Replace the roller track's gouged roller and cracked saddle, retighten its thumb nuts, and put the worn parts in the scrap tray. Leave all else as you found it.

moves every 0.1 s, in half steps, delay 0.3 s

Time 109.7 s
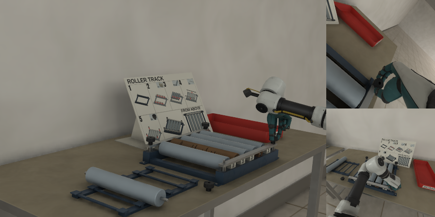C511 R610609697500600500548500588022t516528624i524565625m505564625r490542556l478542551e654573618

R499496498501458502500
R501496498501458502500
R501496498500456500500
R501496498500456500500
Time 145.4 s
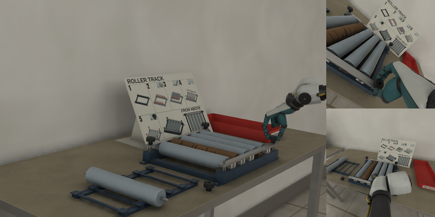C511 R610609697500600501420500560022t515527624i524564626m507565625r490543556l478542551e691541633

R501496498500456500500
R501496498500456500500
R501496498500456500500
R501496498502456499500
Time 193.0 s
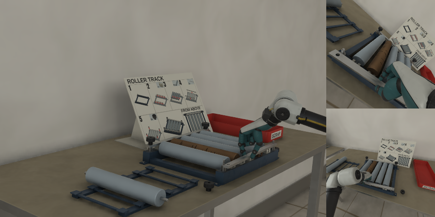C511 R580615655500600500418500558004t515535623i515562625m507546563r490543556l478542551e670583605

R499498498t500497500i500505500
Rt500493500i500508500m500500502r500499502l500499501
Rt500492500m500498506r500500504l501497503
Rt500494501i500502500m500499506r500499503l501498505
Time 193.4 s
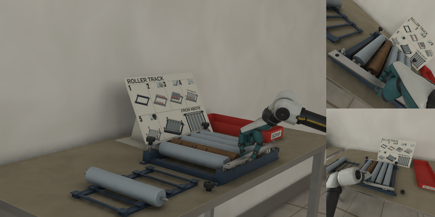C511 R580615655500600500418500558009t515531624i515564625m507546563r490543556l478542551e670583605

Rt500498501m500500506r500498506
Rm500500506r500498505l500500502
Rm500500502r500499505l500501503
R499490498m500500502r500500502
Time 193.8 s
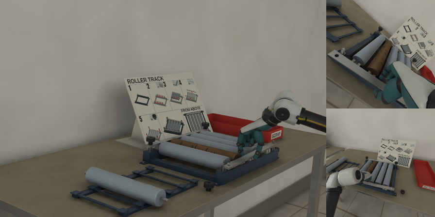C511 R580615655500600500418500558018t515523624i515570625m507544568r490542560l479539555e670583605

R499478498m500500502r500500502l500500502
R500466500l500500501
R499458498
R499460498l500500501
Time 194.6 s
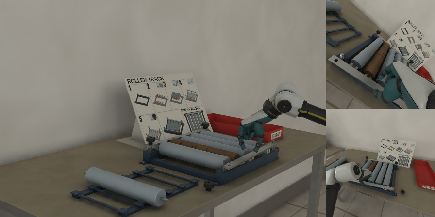C511 R580608655500600500418500558018t515524624i515570625m507544574r490540566l478540559e671580609

hold
hold
Rt500496501i500505502m499499505
Rt500485502i502516502m498505523
Rt500473501i505527501m497528544
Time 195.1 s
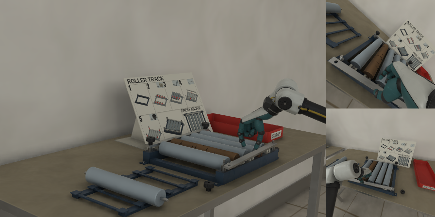C511 R580606655500600500418500558018t515524624i515570625m507544574r490540566l478540559e671579610

Rt500470498i504526498m501552543
Rt500479496i503519496m504551526
Ri504509497m501537507
Rt500496499
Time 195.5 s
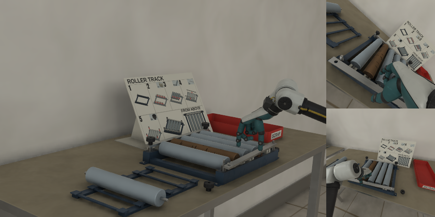C511 R580606655500600500418500558057t515503627i519593628m506557610r490540566l478540559e671579610

Rm499508500
Rt500501501i501501500m499500500
R497500497t500511502i501491500m500489500
R497504497t500512502
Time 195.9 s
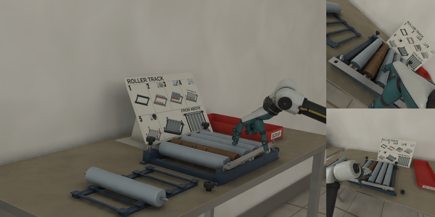C511 R580606655500600500418500558096t515488623i523602626m507605626r490540566l478540559e671579610

R497510495t500513501i500491499m500489500
R499514496i500491499m500489500
R499514496i500489500m500489500
Rt500503498i500488500m500488499
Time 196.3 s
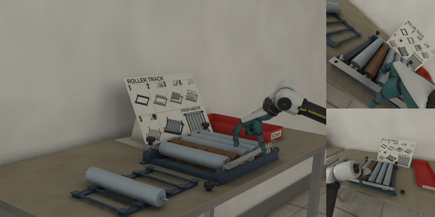C511 R580607655500600500418500558081t515498625i524593626m506595626r490540566l478540559e671580610

Rt500508499i500488500m500488499
Rt500510500i500488500m500488500
Rt500512500i500495500m500494500
Rt500511500i500496500m500496500
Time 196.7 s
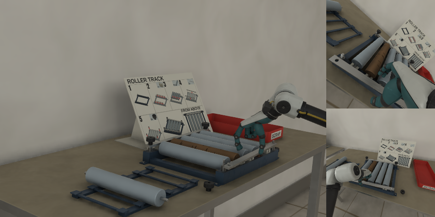C511 R580609654500600500418500557060t515506624i524580625m506581625r490540566l478540559e670581608

Rt500502500i500499500m500499500
Rt501511498i499492498m500492498r500500499l501500499
Rt500501500i500499500m500499500l501500500
Rt500503500i500499500m500499500r499500500
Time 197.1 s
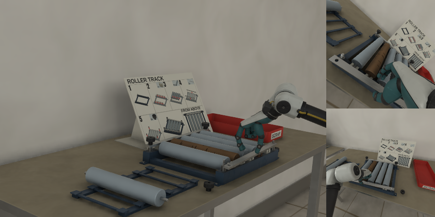C511 R580609654500600500418500558037t515519624i524571625m506572625r490540566l478540559e670581608

R501498498503502503500t501516497i499494499m500493499r500500499l500500499
R503500497507502511500t500502500i500501500m500500501r500500501l500500501
R505504495511500518500t500498501i500503501m500502501
R505506495517498524500m500505501r500500501
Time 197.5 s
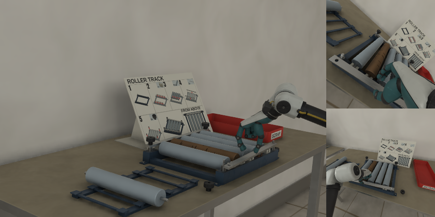C511 R580609654500600500418500558031t515523624i524568625m506569625r490540566l479540559e670581608

R505508495520500528500
R504508493520500528500
R502510493517500524500
R500514494513498517500
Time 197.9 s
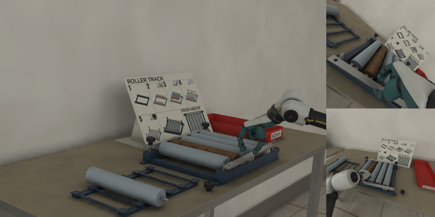C511 R580611655488599508419485557030t515524625i523569626m506569625r490540566l479539560e677581606

R499516498
R499516498503500503500
R499510498
R499504498
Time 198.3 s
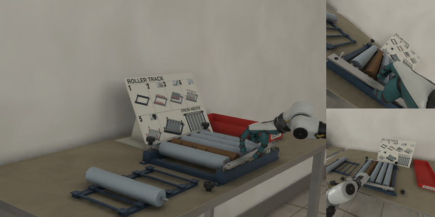C511 R580613654474595518422468554030t515524625i523569626m506570625r490540566l479539560e685582601

hold
hold
R498498499497500497500
R496498499494500491500
R496496501490500486500
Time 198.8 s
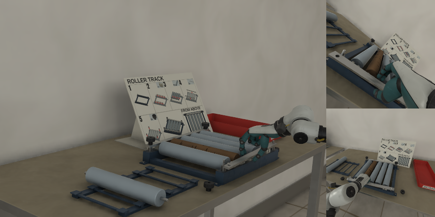C511 R580615654473595519423467554030t515524625i523569626m506570625r490540566l479539560e685583599

R496494501489500482500
R496494499490500484500
R495494497491500488500
R497496497494500493500
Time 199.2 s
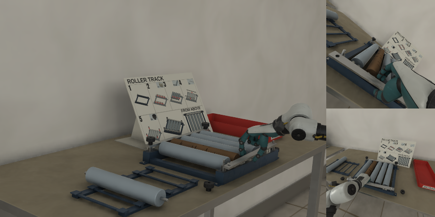C511 R580615654478596515421473556030t515524625i523569626m506570625r490540566l479539560e683583600

R499498498
hold
hold
hold
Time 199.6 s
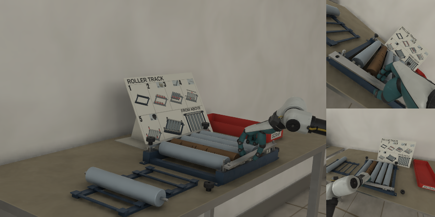C511 R580615654486599510420483557030t515524625i523569626m506570625r490540566l479539560e679583603

Rt500507500i500494500m500495500
hold
Rt500507500i500493500m500495500
Rt500505500i500493500m500495500
Rt500505500i500498500m500495500
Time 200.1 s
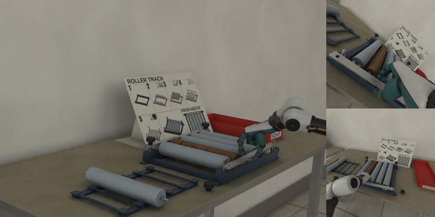C511 R580615654486599509419483557025t515527625i523567626m506567625r490540566l479539560e679583603

Rt500500499i500499499m500495500
Rt501512496i499492497m500496498r500500499l500500499
Rt503530488i498483494m499488494r500500497l500500498
Rt506544476i496476490m499481489l500500497
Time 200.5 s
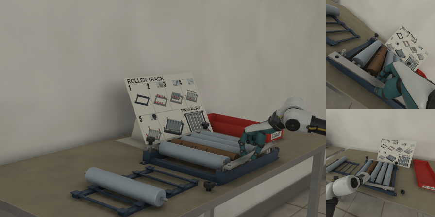C511 R580615654486599509419483557017t515531625i524563626m506563626r490540566l479539560e679583603

R499496498t507547473i495475489m499479488r500500497
Rr500500497l501501498
Rr500500497l501501498
Rm504480489r500500497l501501498
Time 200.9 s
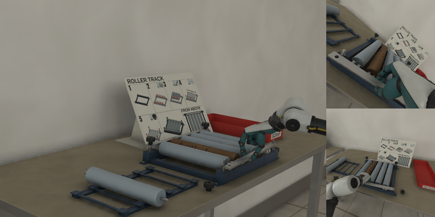C511 R580615654486599509419483557013t515532624i524561625m508561625r490540564l479540557e679583603

Rr500500497l500500498
hold
Rt504546473i491475488m498481490r500501497l500500498
R497496497499498498500
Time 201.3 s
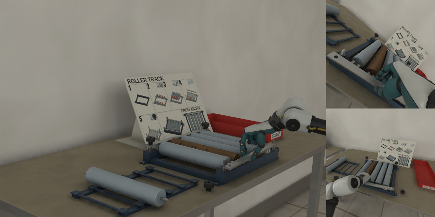C511 R580615654486599509420483557013t517532625i528560625m505560624r490540560l479541555e679583603

R496496499497498495500
R496494501493500489500t507546473i495475488m494482491r499501499l500501498
R495492503490500486500
R496490501488500487500
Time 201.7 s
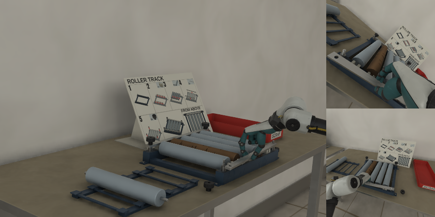C511 R580615654487599509419484557013t515532624i524560626m511560624r490541557l479541553e679583603

R499490502493500489500t509546473m501480489r500502499
R500488500
R502486499
R501486498
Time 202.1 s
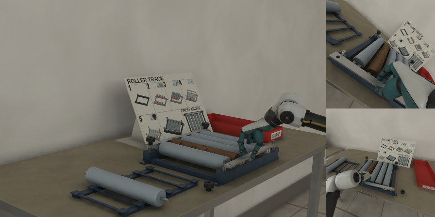C511 R580614654495600502418494557013t513532624i523561626m503561624r490542557l478542551e674582605

hold
R499494498
hold
hold
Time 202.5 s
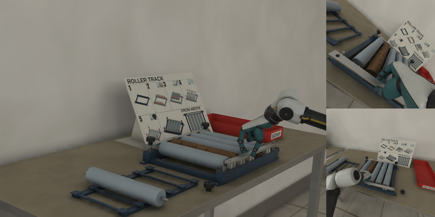C511 R580613654496600502418496558013t515532624i523560626m507561624r490543556l478542551e673582606

R499496498502500499500t509548470i496473487m498479489
R499496498505500497500t509550467i496471486m498478488
R499496496507500496500t509551466i495471485m497477487
R497496495507500494500
R499496496505500497500
hold
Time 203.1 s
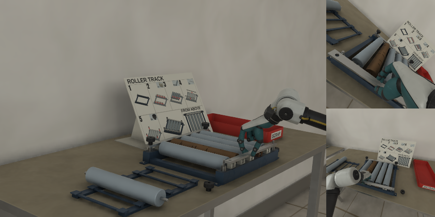C511 R580612654497600504418496558013t515533624i523561626m509561625r490543556l478542551e673582606

R499496498502500499500
hold
hold
hold
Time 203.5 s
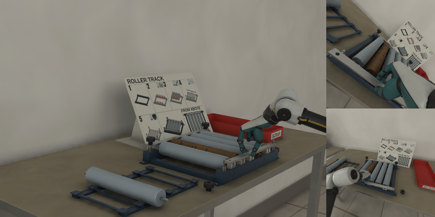C511 R580612654499600506418496558013t515533624i525560626m507561625r490543556l478542551e671584604

R499496496503500497500
R499496496507500496500
R499496496509500494500
R499496496509500494500
hold
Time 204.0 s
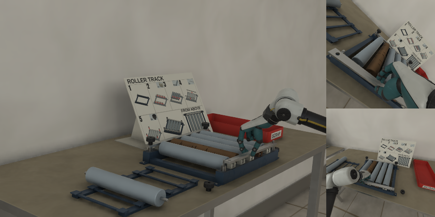C511 R580612654500600507418496558013t515533624i525560626m507561625r490543556l478542551e670584603

hold
hold
hold
hold
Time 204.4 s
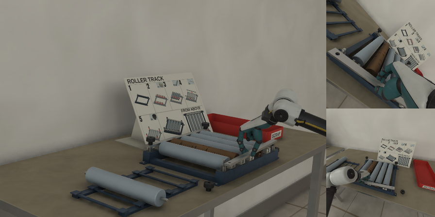C511 R580612654503599512418496558013t515533624i525560626m507561625r490543556l478542551e668586600

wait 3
R499494498
R499490498
R499486498500500500500
R499484498
R499480498498500501500
R499474498
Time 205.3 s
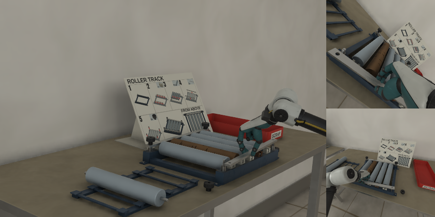C511 R580612654503599512418496558013t515533624i525560626m507561625r490543556l478542551e668586601

R499468498
R499462498
R499454496
R499448498
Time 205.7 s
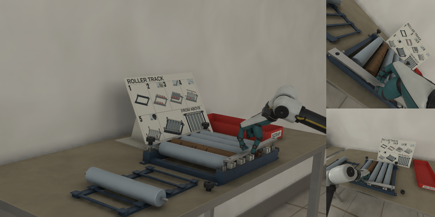C511 R580609654503599511419496558013t515533624i525560626m507561625r490543556l478542551e668585603

R499448498
R499454498t510551466
R499464498
R499476496
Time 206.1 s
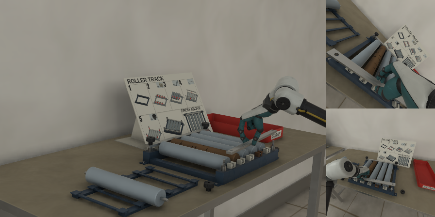C511 R580601654503599511418496558013t515533624i525560626m507561625r490543556l478542551e668583606

hold
hold
hold
hold
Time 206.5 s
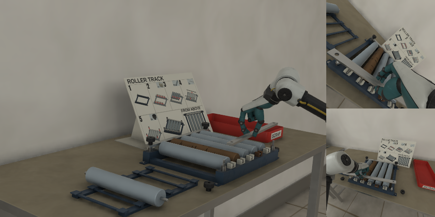C511 R580595654503599511418496558013t515533624i525560626m507561625r490543556l478542551e667580609

B505495506
B514486516
B525475528
B534467537
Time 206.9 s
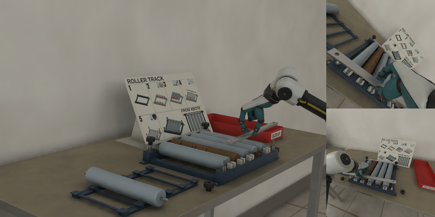C511 R580595654503599511418496558013t515533624i525560626m507561625r490543556l478542551e667580610

B541460545
R495500503500500500500 B545457549
R499494496 B547455551
B544458549
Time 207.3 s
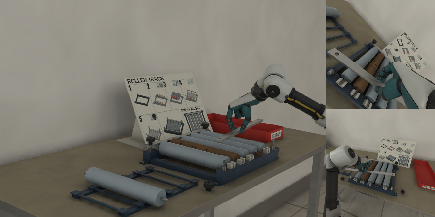C511 R566594660502599511415496552013t515533624i525560626m507561625r490543556l478542551e655580623

B539462544
B532469536
B524477526
R506492492t511551466i494470485 B513487515
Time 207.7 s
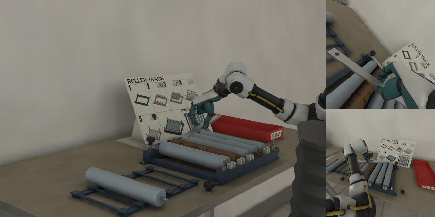C511 R535595673500599511408496539013t515533624i525560626m507561625r490543556l478542551e630580647

hold
hold
hold
hold
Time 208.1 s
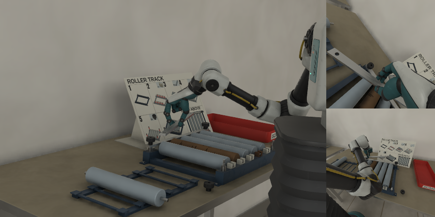C511 R516595676499599511405496532013t516533624i524560626m507561625r490543556l478542551e614581658

Rt505550467i495468484m498480488
hold
hold
Rt502550467i495468483m499483490
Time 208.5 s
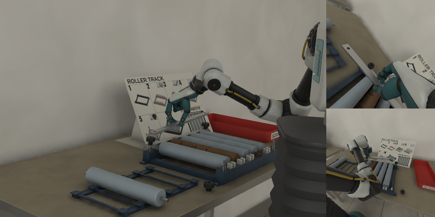C511 R518594675499599511405495531012t522533624i523562626m507558624r490543556l478542551e614580658

hold
Rt501549468m499481489
hold
Rt500548468m499481488
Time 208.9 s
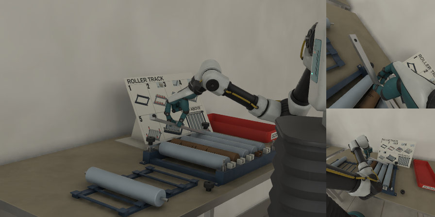C511 R517595676499599511405496531011t522534624i524562626m506558624r490543556l478542551e614580659

hold
Rt500548469
hold
hold
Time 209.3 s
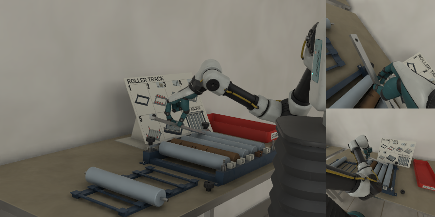C511 R517595676499599511405496531011t521534624i523563627m506558624r490543556l478542551e614580659

R499504496504500499500
R498514494510500499500
R499524490516502498500t503547470m500478487
R499530490520502499500
